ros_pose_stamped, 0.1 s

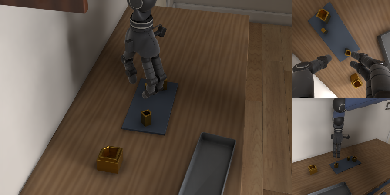R 717 -196 131, 0 1 -100, -69 73 1, 56, tips 0 -40 177, 15 38 178, -15 38 178. Camera 635 784 833, 6 -79 -61, -100 -8 1
pose: {position: {x: 0.7173, y: -0.1958, z: 0.1310}, orientation: {x: -0.369, y: 0.930, z: 0.004, w: 0.001}}
gripper: {position: 0.0559}
thumb: {thumb_x: 0.0000, thumb_y: -0.0399, thumb_z: 0.1767}
index: {index_x: 0.0152, index_y: 0.0385, index_z: 0.1781}
middle: {middle_x: -0.0152, middle_y: 0.0384, middle_z: 0.1781}

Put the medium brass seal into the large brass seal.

pose: {position: {x: 0.7036, y: -0.2361, z: 0.1296}, orientation: {x: -0.299, y: 0.954, z: 0.001, w: 0.000}}
gripper: {position: 0.0557}
thumb: {thumb_x: 0.0000, thumb_y: -0.0392, thumb_z: 0.1766}
index: {index_x: 0.0152, index_y: 0.0388, index_z: 0.1781}
middle: {middle_x: -0.0152, middle_y: 0.0387, middle_z: 0.1781}
